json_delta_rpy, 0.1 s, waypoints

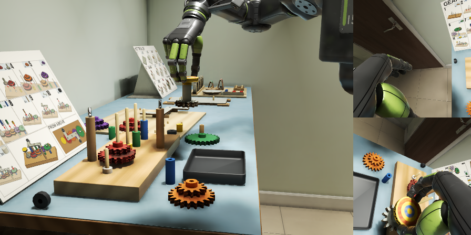R 328 -314 1029, 1 1 -100, 79 61 1, 47, tips 15 15 124, 24 77 125, 6 78 125, -10 43 56, -22 41 51. L 424 -45 1272, 0 0 -100, -100 0 0, 96, tips 15 12 123, 21 -106 124, 4 -106 125, -13 -107 122, -28 -104 102. Base. Camera 665 493 1108, -35 -91 -20, -93 36 0

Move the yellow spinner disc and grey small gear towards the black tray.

{"right": {"position": {"x": -64.5, "y": -33.2, "z": -64.5}, "rotation": {"roll": -0.5, "pitch": 0.5, "yaw": 6.1}, "grip": 0.34, "thumb": {"thumb_x": 0.9, "thumb_y": 16.6, "thumb_z": -2.7}, "index": {"index_x": -1.0, "index_y": -9.3, "index_z": -1.2}, "middle": {"middle_x": 0.0, "middle_y": -8.3, "middle_z": -1.8}, "ring": {"ring_x": -0.1, "ring_y": 0.3, "ring_z": -0.2}, "little": {"little_x": 0.4, "little_y": 0.0, "little_z": 0.0}}, "left": {"position": {"x": -0.2, "y": -0.3, "z": 0.3}, "rotation": {"roll": 0.0, "pitch": -0.1, "yaw": 0.0}}, "base": {"forward": -0.4, "left": 0.3, "turn_left": 0.0}}
